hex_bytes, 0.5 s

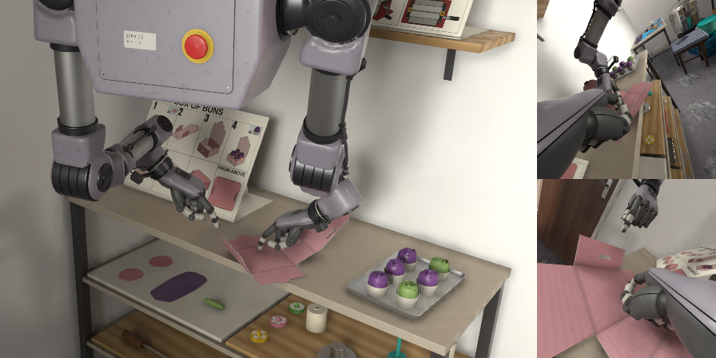R 68 758 1441, -16 98 8, -88 -17 43, 0, tips 33 78 94, 26 104 123, 5 40 64, -11 38 58, -27 36 55. L -154 677 1427, 12 99 2, -99 12 11, 0, tips 33 -78 95, 26 -111 121, 5 -40 63, -11 -38 58, -27 -36 55. Base. Camera 764, 2 36 93, 100 -4 0

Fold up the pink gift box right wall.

89671B7308177FC860FFF80080080080A8317ED80080080080080080080080080078F6DE8A28268137FCFFF8008008007FF80C7FF800800800800800800800800800800800800
